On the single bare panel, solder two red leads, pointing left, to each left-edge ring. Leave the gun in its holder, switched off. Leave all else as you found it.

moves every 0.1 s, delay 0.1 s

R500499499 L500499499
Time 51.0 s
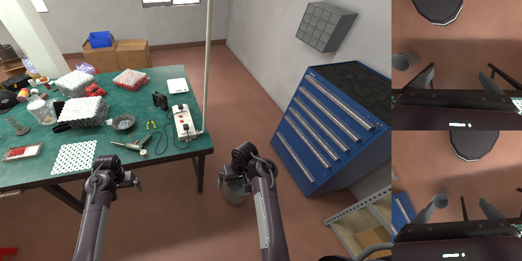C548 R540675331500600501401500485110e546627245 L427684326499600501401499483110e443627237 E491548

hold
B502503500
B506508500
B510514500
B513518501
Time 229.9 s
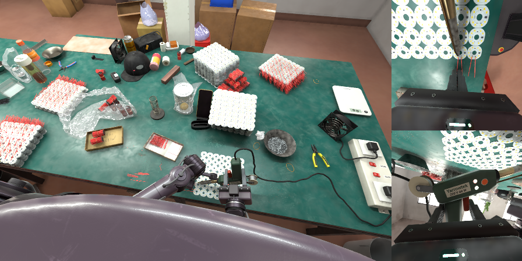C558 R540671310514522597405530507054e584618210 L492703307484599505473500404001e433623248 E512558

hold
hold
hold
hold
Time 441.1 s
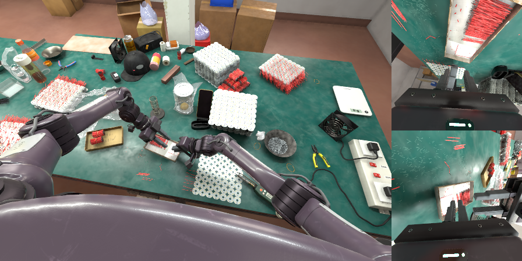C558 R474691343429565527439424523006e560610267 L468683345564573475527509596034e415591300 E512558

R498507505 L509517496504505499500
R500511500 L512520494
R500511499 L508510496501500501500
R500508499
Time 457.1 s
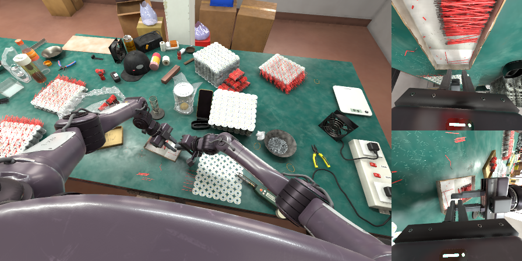C558 R478691344431567529438426525006e563611266 L477696344563574475544494590023e430594304 E512558

hold
hold
hold
hold
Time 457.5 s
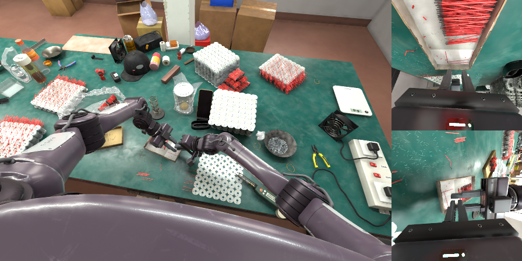C558 R478691344431567529438426525006e563611266 L477696344563574475543494590023e429594304 E512558

R501499499
hold
R500499499
hold
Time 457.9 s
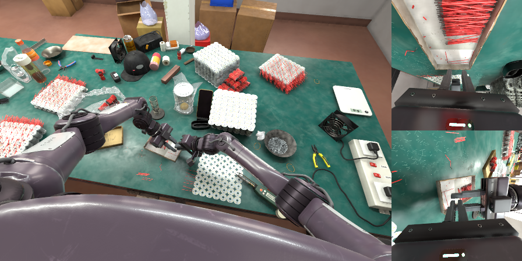C558 R478691344431567529438426525006e563610266 L477696344563574475543494590023e429594304 E512558

R501499499
hold
hold
hold
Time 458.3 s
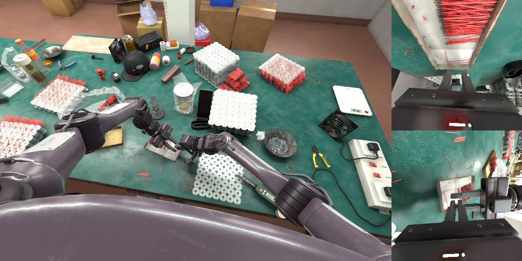C558 R477691344431567529438425525006e563610267 L477696344563574475543494590023e429594304 E512558

hold
hold
hold
hold
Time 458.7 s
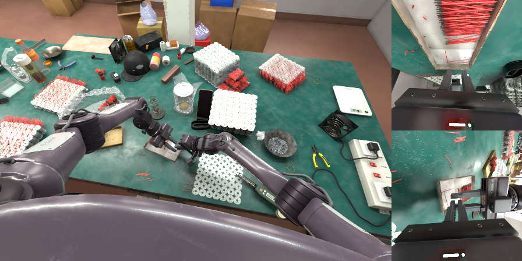C558 R478691344431567529438426525006e563610267 L477696344563574475543494590023e429594304 E512558

hold
hold
hold
hold
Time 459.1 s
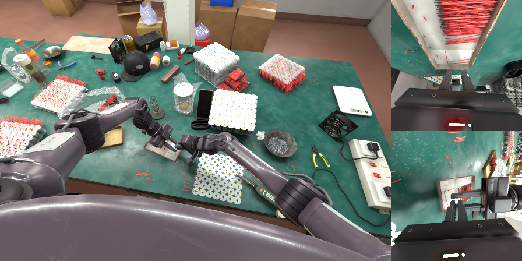C558 R478691344431567529438426525006e563610267 L477696344563574475543494590023e429594304 E512558

hold
hold
hold
hold
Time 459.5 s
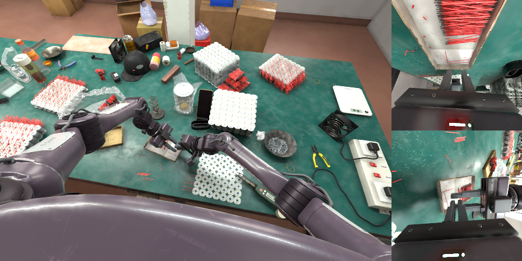C558 R478691344431567529438426525006e563610267 L477696344563574475543494590023e429594304 E512558

hold
hold
hold
hold
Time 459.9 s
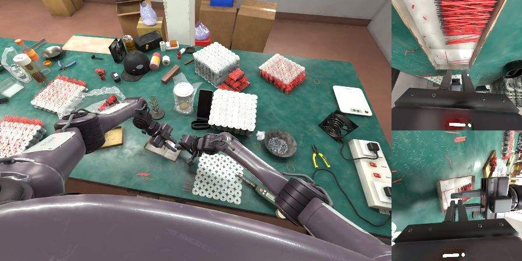C558 R478691344431567529438426525006e563610267 L477696344563574475543494590023e429594304 E512558

hold
hold
R505487497 L493481501500500500484
R510476495 L487465503499499500500
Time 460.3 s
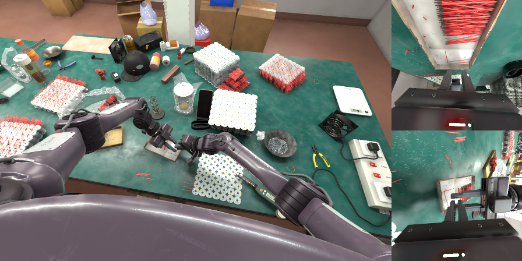C558 R478691344431567529438426525006e563610267 L477696344563574475543494590023e429594304 E512558

R512473493 L487473499497493502500
R514477491499500499540 L491489494495487504500
R527488486497503496540e526498491 L493496493494485505500
R541498480495505493540 L494497495494485505500
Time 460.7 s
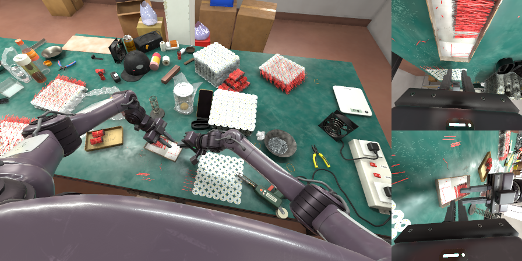C558 R483680342432568529438426526006e573611262 L472686345563575478534499594016e414592299 E512558

R548501478493506491540 L495498495494484505500
R548500479493506490540 L495498494494484505500
R547500478493506490540 L494498494493485505500
R547501476492506491540 L494498494493485505500
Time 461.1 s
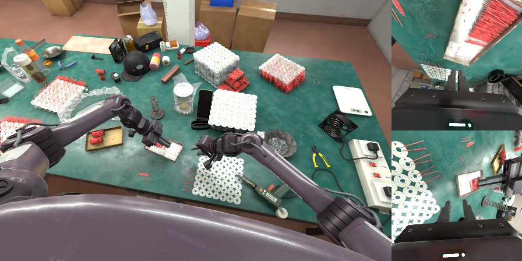C558 R502680333445578528431438538035e587611255 L469685343561578486510510599005e406593292 E512558

R548501477492506491538e525491489 L494498494494485506500
R548501477493506490500e523489490 L494499494494484506500
R547501478493507490500e520490490 L494498494494484505500
R547501477493507490500 L494498494494485505500
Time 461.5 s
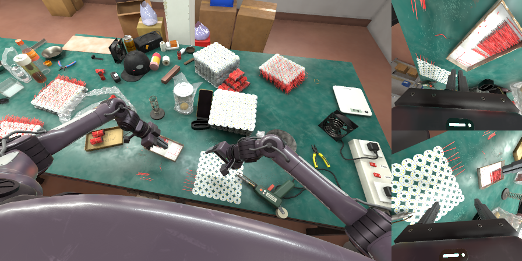C558 R524681323460588523428454551088e599607248 L466685340557582492485520597005e401594286 E512558

R548501476493506490500 L494498494494485505500
R549500475492506490500 L494497494494485505500
R548500476492506490500 L494497494494485505500
R548500477493506490500 L493498494493485505500
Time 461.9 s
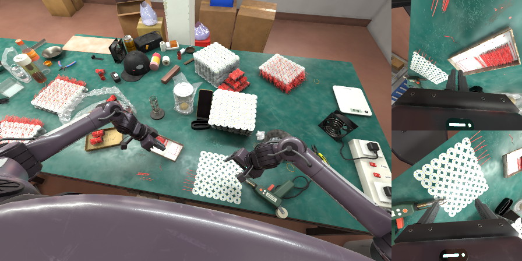C558 R548681312478596515428473564088e609601241 L463684338551586497458528586005e396593281 E512558

R549499477493506490500 L492498494493485505500
R549499476493506491500e515485493 L493498493494485506500
R549499477493506491500e513485495 L493498493494485506500
R548500479493506491500e510487495 L493498494494484505500
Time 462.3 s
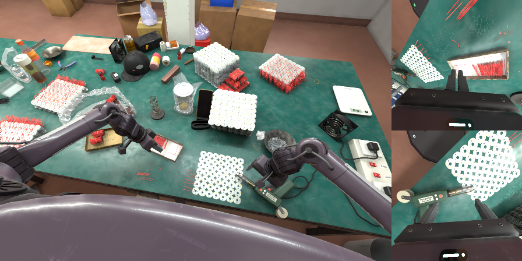C558 R567681303492599507431489572088e614596237 L460683336545589499439531572005e394592278 E512558

R546510483496504494500 L493498494494484505500
R541519487 L493498494494485505500
R526514492 L494498493493485505500
R508504497500500500500 L494498493493485505500
